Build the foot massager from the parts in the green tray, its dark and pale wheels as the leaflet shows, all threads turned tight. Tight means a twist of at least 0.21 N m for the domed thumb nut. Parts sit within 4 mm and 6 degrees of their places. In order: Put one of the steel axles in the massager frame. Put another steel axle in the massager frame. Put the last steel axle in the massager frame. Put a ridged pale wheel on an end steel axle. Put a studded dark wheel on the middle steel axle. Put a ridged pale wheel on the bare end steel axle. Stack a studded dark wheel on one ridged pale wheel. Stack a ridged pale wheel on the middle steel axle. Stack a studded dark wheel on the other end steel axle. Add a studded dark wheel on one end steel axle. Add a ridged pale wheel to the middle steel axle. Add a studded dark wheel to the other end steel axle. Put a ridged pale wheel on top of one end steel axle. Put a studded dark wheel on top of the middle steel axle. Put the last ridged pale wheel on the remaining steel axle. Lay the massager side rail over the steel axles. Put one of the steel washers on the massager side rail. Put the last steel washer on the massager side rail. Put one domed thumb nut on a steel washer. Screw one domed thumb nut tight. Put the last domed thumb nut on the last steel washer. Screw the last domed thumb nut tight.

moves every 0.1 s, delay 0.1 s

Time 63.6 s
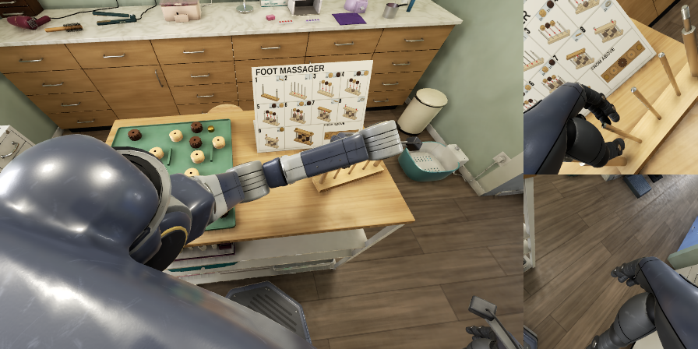C555 R602638233481598492591521536096t515488623i521606624m504606625r487607622l472604602e533628202 L564627347500600500499500400023t515472624i523434626m506434625r490460566l479461559e491607314 E533556

L498472501
L492468508t500503500i500497500m500497500
L483469519500499500500i500498500
L472477526t500504500i500497500m500496500e485492515
L462489527e474500513
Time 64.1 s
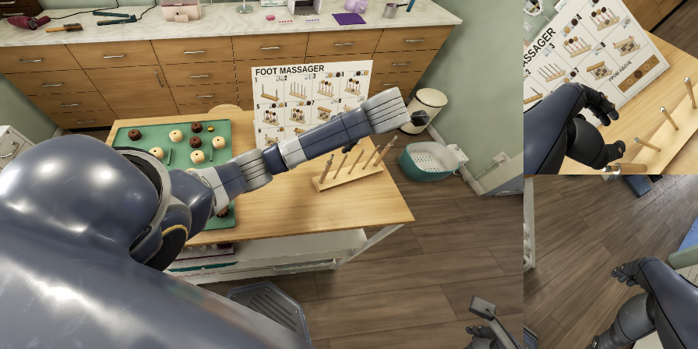C555 R602638233481598493591521536096t515488623i521606624m504606625r487607622l472604602e533628202 L560613352500600500500500400028t515475624i523431626m506431625r490460566l479461559e492601318 E533556

L456499523t500504500i500497500m500497500
L453504519500499500500
L453506516t500503500i500497500m500497500
L453508513
L452510511500499501500t500503500i500496500m500496500e466515490
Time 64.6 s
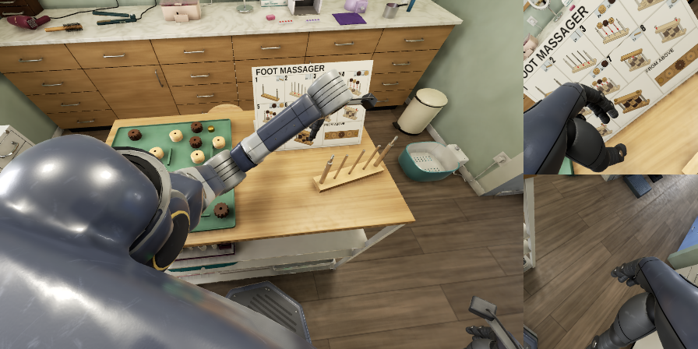C555 R602638233481598492591521536096t515488623i521606624m504606625r487607622l472604602e533628202 L537612364501600500501500400037t515479624i523427626m506427625r490460566l479461559e475606320 E533556

L452511511e467514488
L452511511500499500500t500504500i500496500m500496500e469514484
L452510510m500498500e472514482
L452510510t500504500i500497500m500497500e475513480
L453512510e478512480
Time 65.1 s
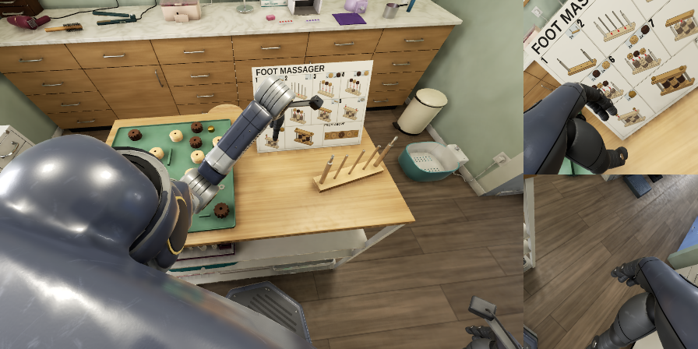C555 R602638233481598492591521536096t515488623i521606624m504606625r487607622l472604602e533628202 L507619371500600500502500400047t514484624i523422626m506422625r490460566l479461559e457615312 E533556

L453512511500499501500t501504500i500497500m500497500e481510480
L453513512e484509481
L454514514500499500500t500504500i500496500m500496500e486507482
L456515515m500497500e488505484
L457517516501499500500t500503500i500496500m500496500e489504486
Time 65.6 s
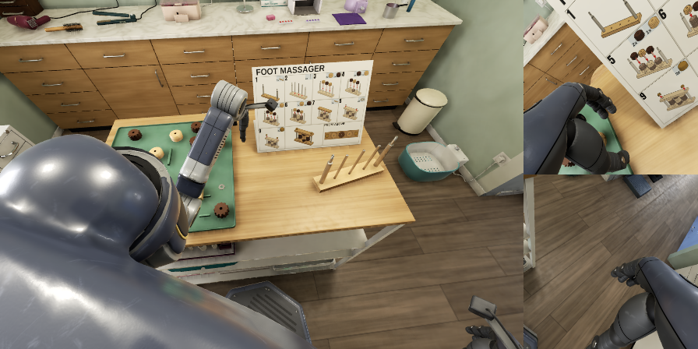C555 R603638233481598492591521536096t515488623i521606624m504606625r487607622l472604602e533629202 L481627379500600499503499400056t515489624i524417626m506417625r490460566l479461559e447621301 E533556

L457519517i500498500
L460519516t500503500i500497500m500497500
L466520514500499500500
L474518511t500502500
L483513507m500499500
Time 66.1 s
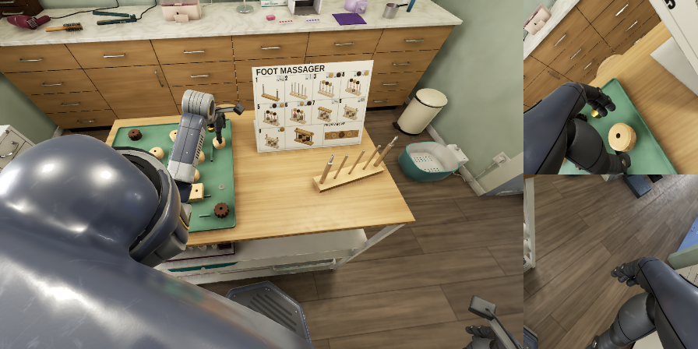C555 R603638233481598492591521536096t515488623i521606624m504606625r487607622l472604602e534628202 L461637387500600499504499400063t515492624i524414626m506414625r490460566l479461559e443622295 E533556

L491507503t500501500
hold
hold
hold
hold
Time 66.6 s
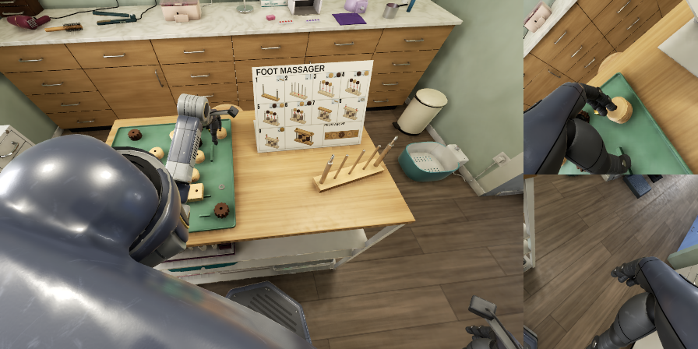C555 R603638233481598492591521536096t515488623i521606624m504606625r487607622l472604602e534628202 L457641390500600500505500400065t515493624i524413626m506413625r490460566l479461559e442622295 E533556

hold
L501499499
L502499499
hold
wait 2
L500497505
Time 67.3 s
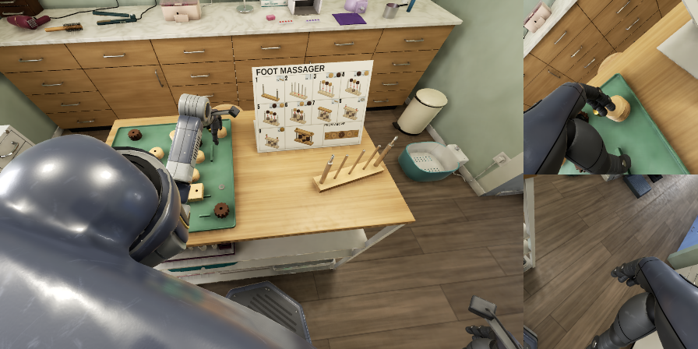C555 R603638233481598492591521536096t515488623i521606624m504606625r487607622l472604602e534628202 L457641390500600500505500400065t515493624i524413626m506413625r490460566l479461559e442622295 E533556

L500496513
L500495524
L500496531501501500500
L500500525
L500504515
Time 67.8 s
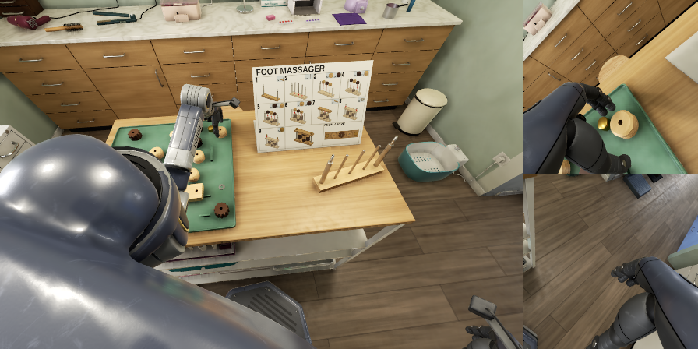C555 R603638233481598492591521536096t515488623i521606624m504606625r487607622l472604602e534628202 L457639398500600500505500400065t515494624i524413626m506413625r490460566l479461559e441617303 E533556

L500503506
hold
hold
hold
L500503499m500501500
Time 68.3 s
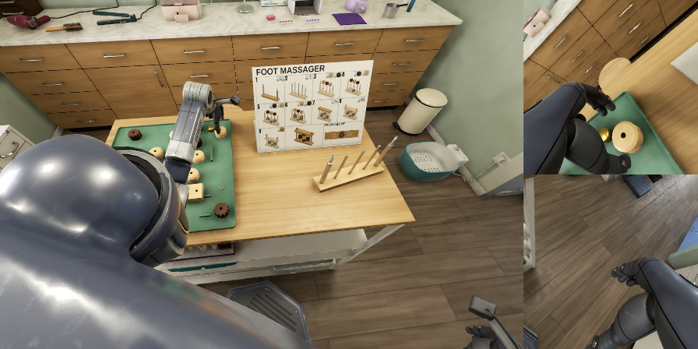C555 R603638233481598492591521536096t515488623i521606624m504606625r487607622l472604602e533628202 L457641404500600500504500400065t515494624i524413626m506413625r490460566l479461559e441615306 E533556

L499508499t500498500i500502500m500502500
L499514498t500495500i500501500e498502496
L499518498t500497500i500502500m500502500
L500515499t500496500m500502500
L500510499t500501500m500501500
